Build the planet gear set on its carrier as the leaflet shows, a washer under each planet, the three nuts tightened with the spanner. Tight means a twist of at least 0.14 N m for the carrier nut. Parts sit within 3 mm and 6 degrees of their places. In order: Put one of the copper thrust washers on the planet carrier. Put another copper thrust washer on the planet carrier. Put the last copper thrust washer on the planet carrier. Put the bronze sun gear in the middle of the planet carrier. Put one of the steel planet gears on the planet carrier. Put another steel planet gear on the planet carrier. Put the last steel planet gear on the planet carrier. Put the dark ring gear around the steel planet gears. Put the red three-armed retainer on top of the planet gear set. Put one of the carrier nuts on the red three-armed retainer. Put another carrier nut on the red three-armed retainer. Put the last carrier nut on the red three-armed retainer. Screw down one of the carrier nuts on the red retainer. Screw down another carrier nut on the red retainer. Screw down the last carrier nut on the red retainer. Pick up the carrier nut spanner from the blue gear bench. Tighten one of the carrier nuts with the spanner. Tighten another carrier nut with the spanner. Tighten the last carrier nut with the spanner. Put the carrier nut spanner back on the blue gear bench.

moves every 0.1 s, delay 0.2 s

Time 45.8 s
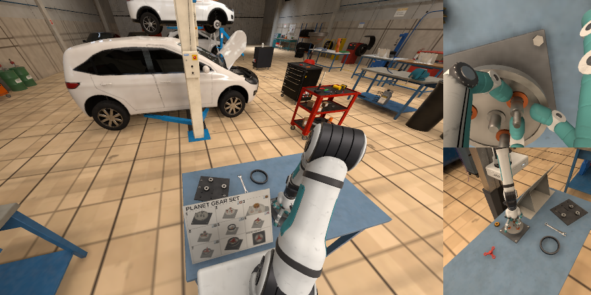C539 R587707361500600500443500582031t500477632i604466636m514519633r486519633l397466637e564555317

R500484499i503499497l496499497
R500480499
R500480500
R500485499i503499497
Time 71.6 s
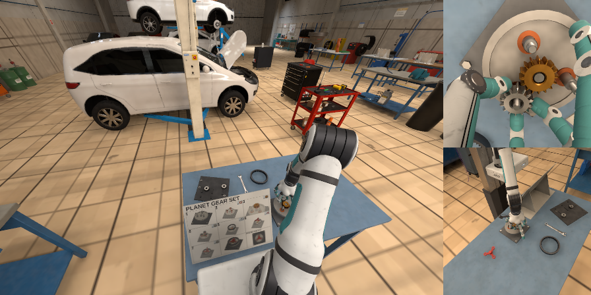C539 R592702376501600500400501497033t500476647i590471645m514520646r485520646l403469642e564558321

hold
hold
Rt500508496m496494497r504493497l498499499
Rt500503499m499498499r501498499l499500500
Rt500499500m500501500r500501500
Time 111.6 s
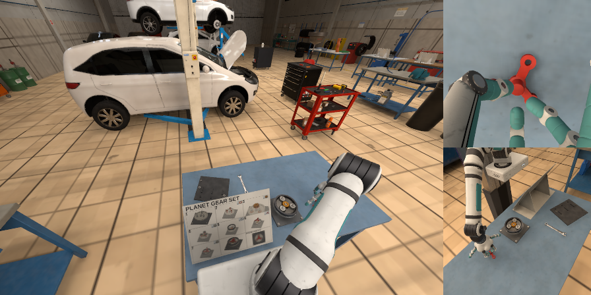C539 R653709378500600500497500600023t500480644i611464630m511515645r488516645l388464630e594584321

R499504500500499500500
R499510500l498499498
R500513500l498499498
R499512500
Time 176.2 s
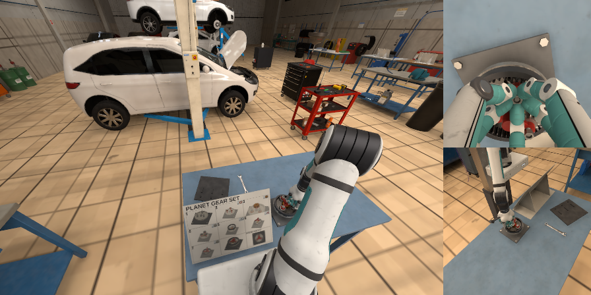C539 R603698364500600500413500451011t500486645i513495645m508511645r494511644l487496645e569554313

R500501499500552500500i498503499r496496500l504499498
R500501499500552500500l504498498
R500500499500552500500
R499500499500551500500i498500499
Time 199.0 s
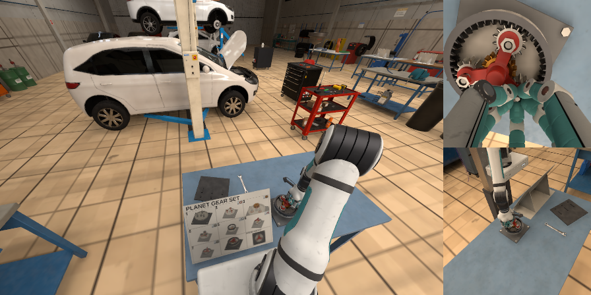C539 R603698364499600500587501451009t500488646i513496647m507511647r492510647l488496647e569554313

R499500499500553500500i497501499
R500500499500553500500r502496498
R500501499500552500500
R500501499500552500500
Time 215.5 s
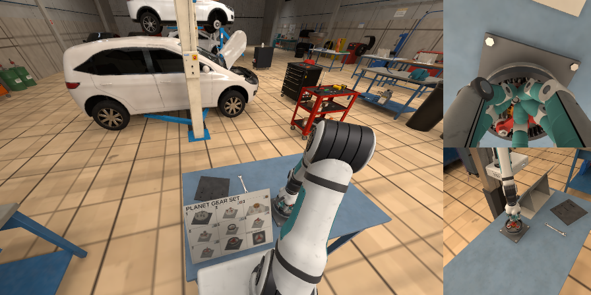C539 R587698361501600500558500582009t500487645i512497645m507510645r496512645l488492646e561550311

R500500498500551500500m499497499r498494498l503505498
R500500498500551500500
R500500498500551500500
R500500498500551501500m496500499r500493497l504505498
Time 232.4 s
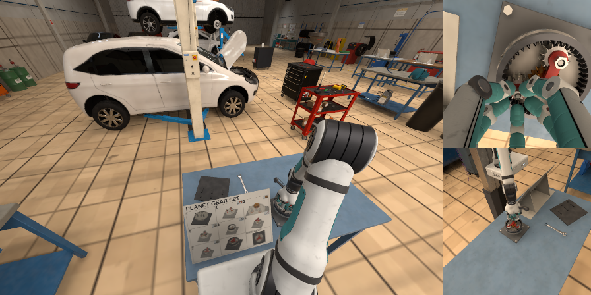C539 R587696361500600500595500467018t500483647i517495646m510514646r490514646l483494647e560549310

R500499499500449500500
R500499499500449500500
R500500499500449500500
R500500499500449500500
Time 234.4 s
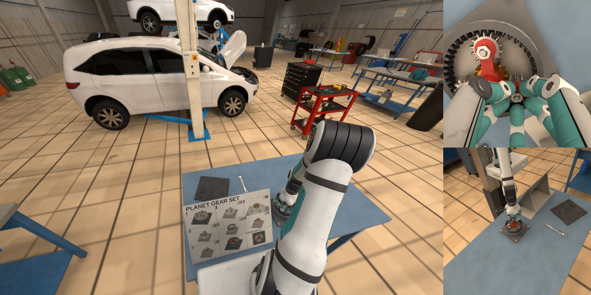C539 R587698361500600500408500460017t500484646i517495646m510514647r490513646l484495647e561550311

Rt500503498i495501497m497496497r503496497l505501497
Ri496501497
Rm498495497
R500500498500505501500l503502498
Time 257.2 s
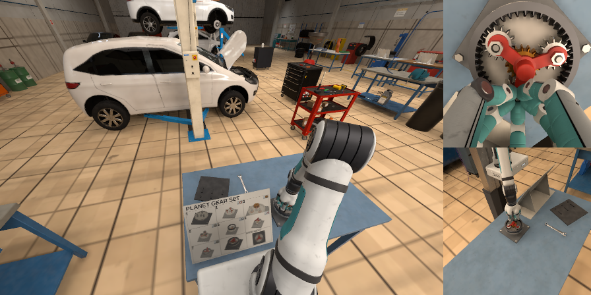C539 R587698361500600500492500400008t500488645i511496644m508509645r494510644l490497645e561550311

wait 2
Rm498499499l502500499
Rt500501500i499500500m499500500r500499500l501500500
Rt500499500i501500500m500501500r500501500l499500500
Rm501501500
Rt500499500i501500500r499501500l499500500
R500501499t500498500i502500500m501501500r499501500l499499500
Rt500498500i503499500m501502500r499501500l498499500
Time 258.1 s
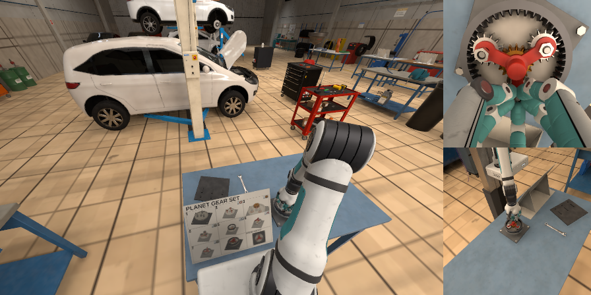C539 R587698361500600500475500403010t500487645i512495644m508510645r494511645l489497645e561550311

Rt500498500
R500499499t500499500
R500495499
R500491499i500500501r499501500l498500500
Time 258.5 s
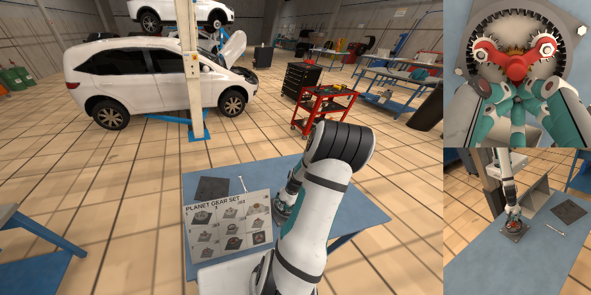C539 R587698361500600500475500403013t500485645i514494644m510512645r493512645l487496645e561550312

R500492499t500498501i501500502m501502501r498502501l497499501
R500494499i502500502r497502502l496499501
Rt500498501i502500501m501502501r497502502l497499501
Rm501502501
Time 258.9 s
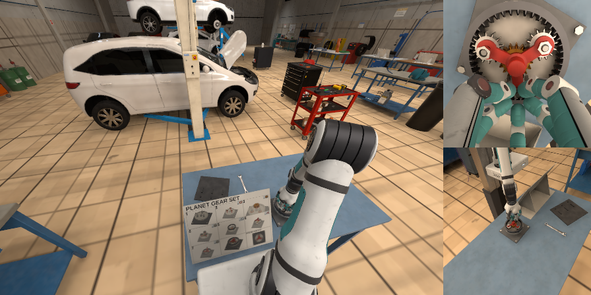C539 R587696361500600500475500403016t500484645i515494645m510513645r492513645l485496646e560549310

Rl499499500
Ri501500500
R500499499500495500500
R500499499500476500500t500499500
R500500499500458500500r500501500
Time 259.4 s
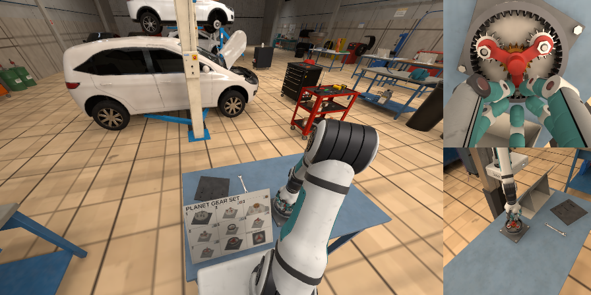C539 R587695361500600500476500403021t500482646i517494646m511515647r489515647l482494646e560548309

R500500499500451500500
R500499499500449500500
R500498499500449501500
R500499499500449501500
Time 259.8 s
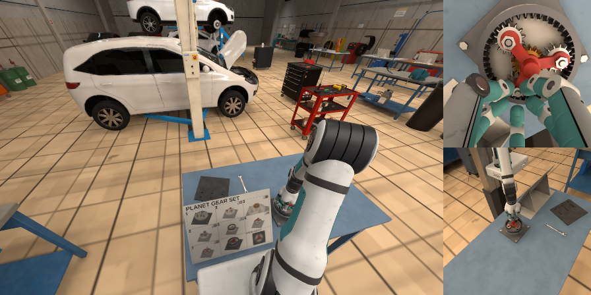C539 R587695361500600500528500404021t500481646i518494646m511515647r489515647l482494646e560549310

R501500499501449500500
R500500499501449500500
R500499499500449500500
R500499499500449500500
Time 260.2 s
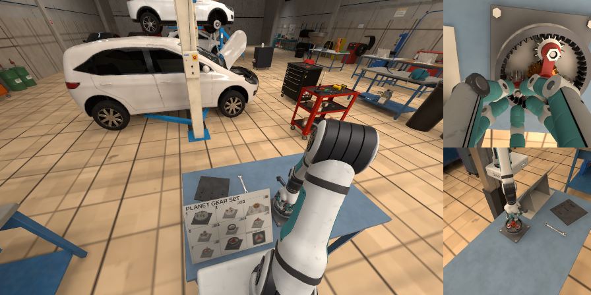C539 R587695361500600500587500451022t500481646i518494646m511515647r489515647l482494646e560548309

R500499499500449500500
R500499499500449500500
R500499499500449500500
R500499499500449500500
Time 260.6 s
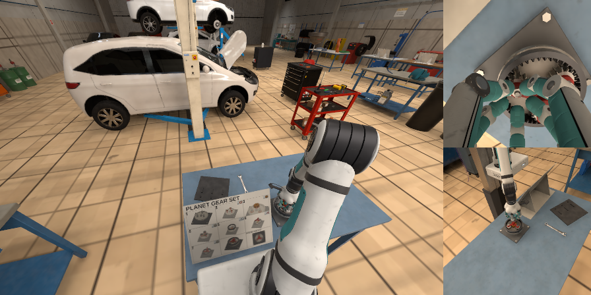C539 R587695361500600500593500536022t500481646i518494646m511515647r489515647l482494646e560548309

R500500499500449500500
R500500499500450500500
R500500500500450500500
R500499500500449500500
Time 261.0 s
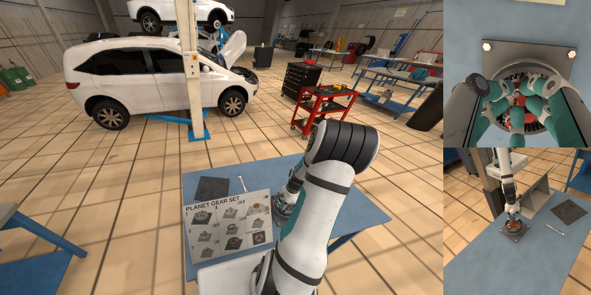C539 R587695361500600500550500587022t500481646i518494646m511515647r489515647l482494646e560548309

R499499499500449500500
R500499499500449500500
R500499499500449500500
R500499499500449500500
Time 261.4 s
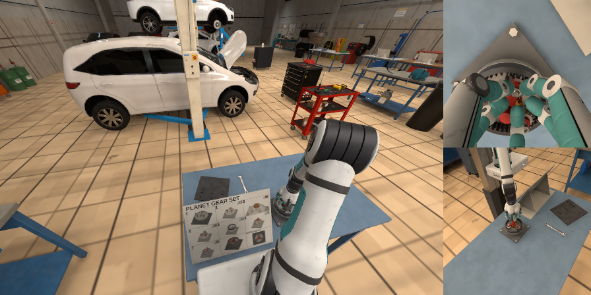C539 R587695361500600500476500597022t500481646i518494646m511515647r489515647l482494646e560549309

R500499499500449500500
R500499500501449500500
R500499499501449500500
R500499499500449500500
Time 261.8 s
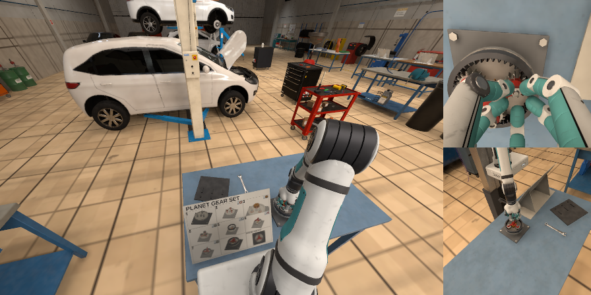C539 R587695361500600499415500552022t500481646i518494646m511515647r489515647l482494646e560549310

R500499499500449500500
R500500499500449500500
R500501499500453500500
R500502499500460500500
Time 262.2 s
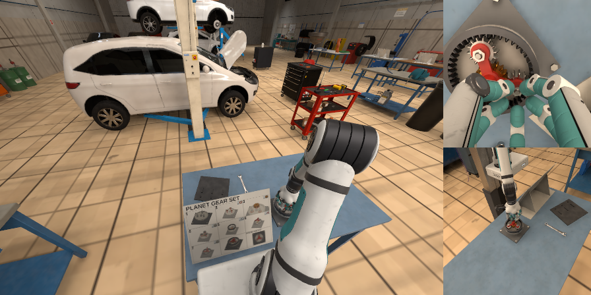C539 R587695361500600500405500468022t500481646i518494646m511515647r489515647l482494646e560549310

R500504499501472500500
R500507499501487500500
R500507499t500503500i497501500m498497500r502497500l503501500
Rt500503501i496501500m497496500r503496500l504501500
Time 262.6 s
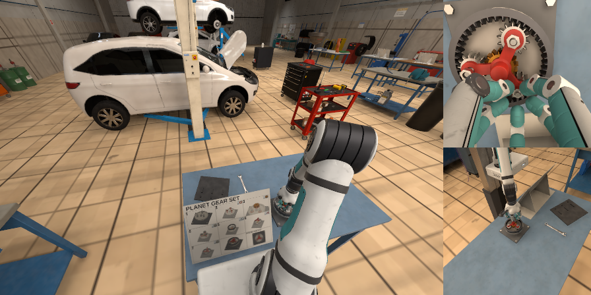C539 R587696361500600500432500426022t500481646i518494646m511515647r489515647l482494646e561549310

Rt500503501i496502500m497496500r503496500l504501500
Rt500503501i496502500m497497500r502496500l504501500
Rt500501499i496501498m497496497r502496498l504501498
Rt500502498i495501497m496494496r503495496l505502497
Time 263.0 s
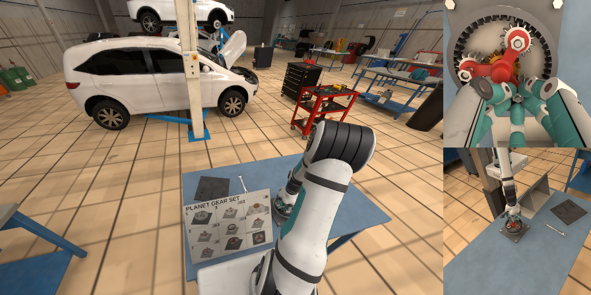C539 R587698361500600500434500425014t500485646i515495646m509512647r492512647l485495647e561550311

hold
Ri496502497m497496498r502497498
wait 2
R500500500500521500500m497496497
R500500500500543500500
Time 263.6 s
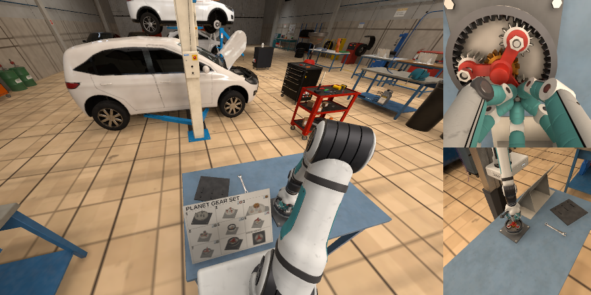C539 R587698361500600500434500425009t500487645i513495645m508510646r493510645l488496645e561550311

R499500499500551500500
R499500499500551500500i498502499
R499501499500551500500m497498498r502497498
R500501499500552500500
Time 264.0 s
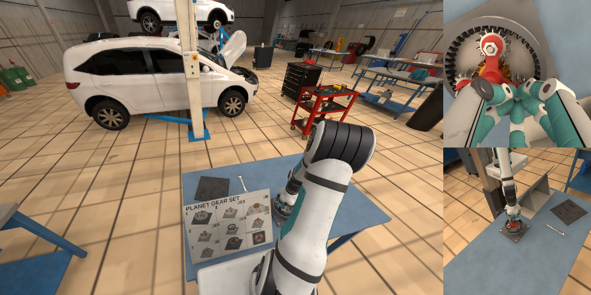C539 R587698361500600500406500467008t500487645i512495645m508509646r493509645l489496645e561550312

R500501499500552500500
R500501499500551500500
R500501499500551500500
R500501499500552501500
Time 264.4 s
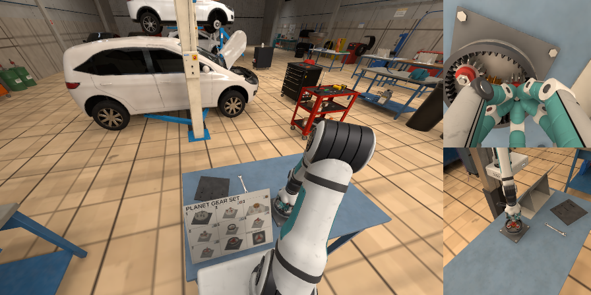C539 R587698361501600500414500551007t500487645i512496645m507509645r494509645l489497644e561550311

R499501499500552501500
R499501498500552500500
R499501498500551500500i497501499m498498499
R499501498500551500500
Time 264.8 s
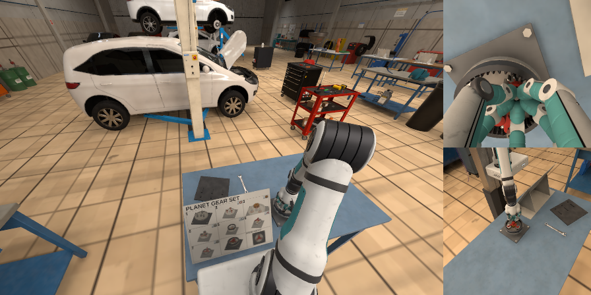C539 R587698361500600500474500597007t500487645i512496645m507509645r494509645l489497645e561550311

R499501499500552501500
R499501499500552501500
R499502498500551500500m497497498l504500498
R499502498500551500500l503500499
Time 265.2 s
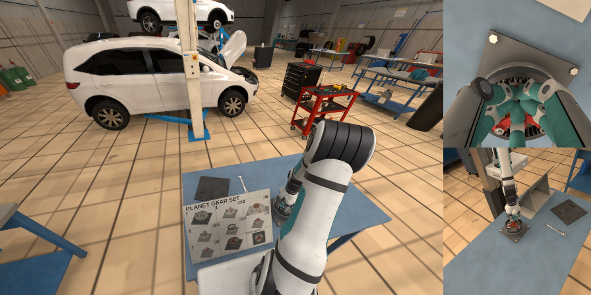C539 R587698361500600500541500591007t500487645i511496645m507509645r494509645l488497645e561550311

R499502499500551501500
R499502499500552501500
R499502498500552500500l503499499
R498502499500551500500
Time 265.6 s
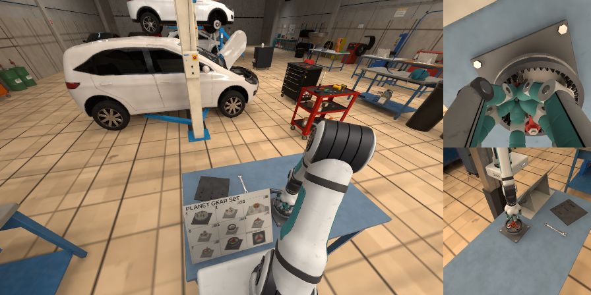C539 R587698361500600500593500537007t500487645i511496645m507508645r494509645l489498644e561550311

R498502499500551500500
R499502499500552500500
R498502499500552500500
R498502499500551500500
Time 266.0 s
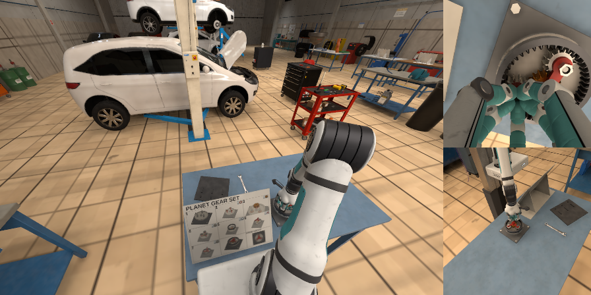C539 R587697361500600500592500461007t500487645i511496645m507508645r494509644l490497644e561550311

R499502499500551500500
R499502499500552501500
R499502499500552501500
R499503499500546500500
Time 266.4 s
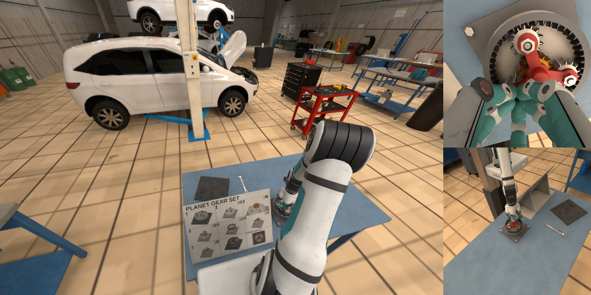C539 R587697361500600500529500404007t500487645i511495645m507508645r496510644l490497644e561550311

R499503499500527500500l501501499
R498503499500509500500m497499499
R498503499500502500500
hold
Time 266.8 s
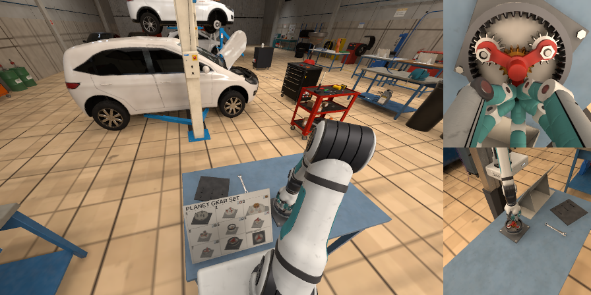C539 R587697361500600500477500403006t500487645i511495645m507507644r495509644l490497644e561550312

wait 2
Rt500499500i500502499m498502500r499500500l499500500
Rt500497501i504500501m501506502r496504502l495499502
Rt500495501i506500501m503508502r494506502l493498502
Rm503509503l494498502
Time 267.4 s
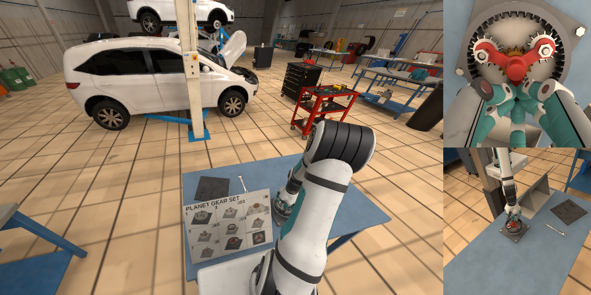C539 R587697361500600500475500403007t500486645i511495645m508507644r495509644l489496644e561550312

Rm503507503
R500499498i503499501m502503501
R501495499m501500500
R501491499i503499501
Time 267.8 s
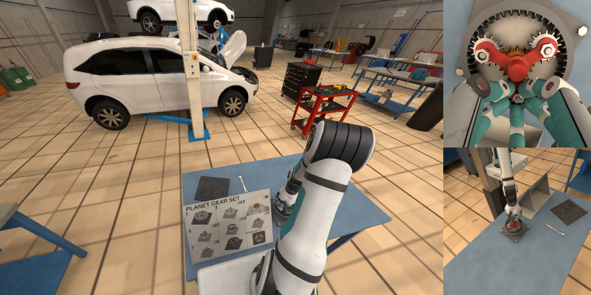C539 R587698361500600500475500403021t500482646i516495645m511516647r489515646l483494646e561550311

R500491499i501500501
R500494499
R500497499
hold
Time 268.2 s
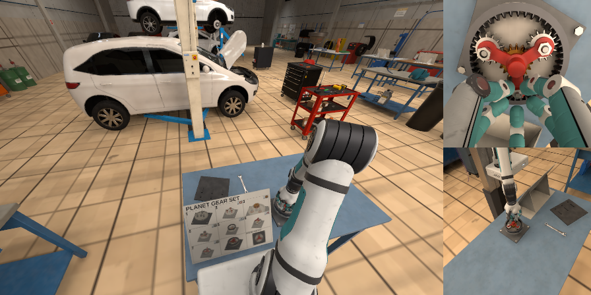C539 R587695361500600500475500403022t500481646i519494647m512516647r489515646l482494647e560549310

hold
hold
R500499499500478500500
R500499499500457500500
R500499499500450500500m499500500
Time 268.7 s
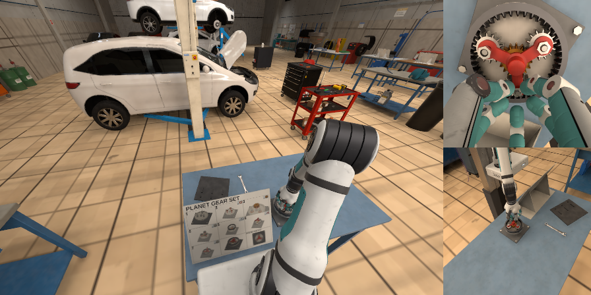C539 R587695361500600500475500403022t500481646i519494647m512516647r489515646l482494647e560549309

R500500499500449500500
R500500499500449500500
R499500499500449500500
R500499499500449501500
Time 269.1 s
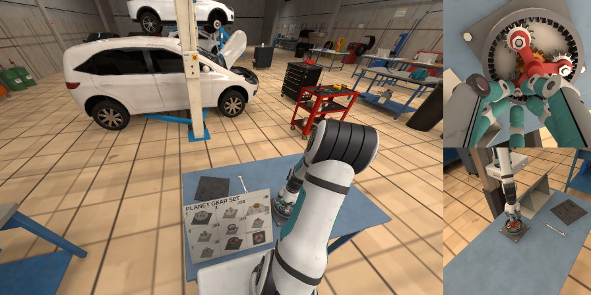C539 R587695361500600500553500415022t500481646i519494647m511516647r489515646l482494647e560549310

R500499499500449501500
R500499499500449500500
R500500500500449500500
R500500500500449500500
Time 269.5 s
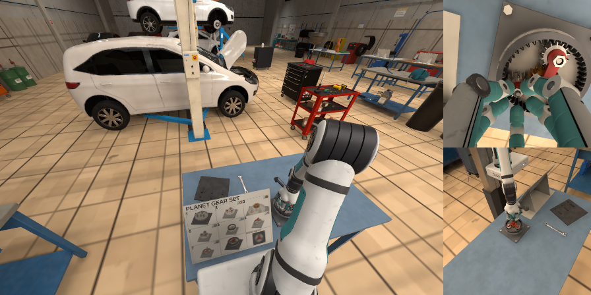C539 R587695361500600500594500467022t500481646i519494647m511516647r489515646l482494647e560549309

R500499499500449500500
R500499499500449500500
R500499499500450500500
R500500498500450501500
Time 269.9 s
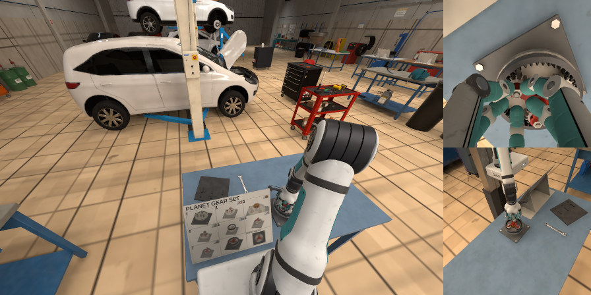C539 R587695361500600499590500543021t500481646i519494647m511516647r489515646l482494647e560549309

R500500498500449501500
R500499499500449500500
R500499500500449500500
R499499499500449500500
